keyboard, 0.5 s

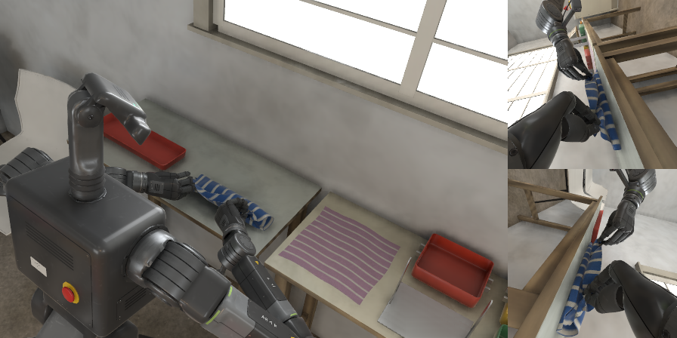R 29 929 910, 51 43 75, -78 -14 61, 0, tips 15 41 124, 23 49 125, 3 48 126, -13 47 122, -28 49 109. L -134 927 1013, 56 42 71, -82 17 55, 0, tips 14 -42 125, 22 -51 126, 4 -51 126, -12 -47 122, -28 -49 109. Base. Camera 1757, 4 64 77, 100 -7 0

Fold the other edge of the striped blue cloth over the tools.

R> a2 f12 s1 L> a3 f12 s3
